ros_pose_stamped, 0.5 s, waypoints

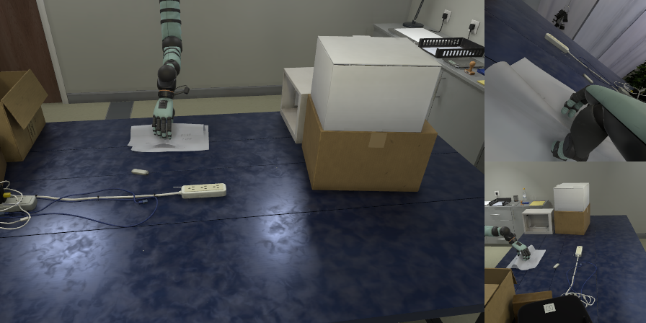R 590 -87 249, 1 -1 -100, 96 -28 1, 51, tips 15 16 124, 24 80 125, 5 83 125, -14 79 122, -35 79 110. Base. Camera 2008 -140 1019, -81 21 -55, 24 97 2
pose: {position: {x: 0.5900, y: -0.0868, z: 0.2490}, orientation: {x: 0.799, y: 0.601, z: 0.002, w: 0.006}}
gripper: {position: 0.0513}
thumb: {thumb_x: 0.0147, thumb_y: 0.0156, thumb_z: 0.1242}
index: {index_x: 0.0235, index_y: 0.0804, index_z: 0.1254}
middle: {middle_x: 0.0050, middle_y: 0.0835, middle_z: 0.1251}
ring: {ring_x: -0.0136, ring_y: 0.0792, ring_z: 0.1221}
little: {little_x: -0.0348, little_y: 0.0792, little_z: 0.1095}
base: {forward: 0.0000, left: 0.0000, turn_left: 0.000}

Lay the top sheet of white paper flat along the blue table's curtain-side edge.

pose: {position: {x: 0.5778, y: -0.0833, z: 0.2458}, orientation: {x: 0.799, y: 0.601, z: 0.001, w: 0.005}}
gripper: {position: 0.0346}
thumb: {thumb_x: 0.0160, thumb_y: 0.0257, thumb_z: 0.1232}
index: {index_x: 0.0225, index_y: 0.0732, index_z: 0.1254}
middle: {middle_x: 0.0050, middle_y: 0.0789, middle_z: 0.1251}
ring: {ring_x: -0.0135, ring_y: 0.0730, ring_z: 0.1211}
little: {little_x: -0.0333, little_y: 0.0738, little_z: 0.1095}
